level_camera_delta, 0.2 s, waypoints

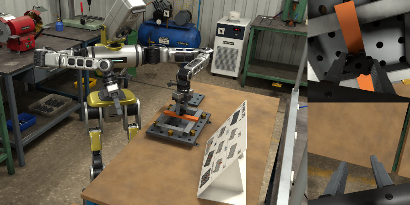R -120 680 1281, 31 88 -36, 11 -41 -90, 42. L 183 815 1568, 0 100 0, 77 0 64, 44. Base. Camera 915, 2 44 90, 100 -4 0

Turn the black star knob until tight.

R500500500 L499499500500550500488 B500500500
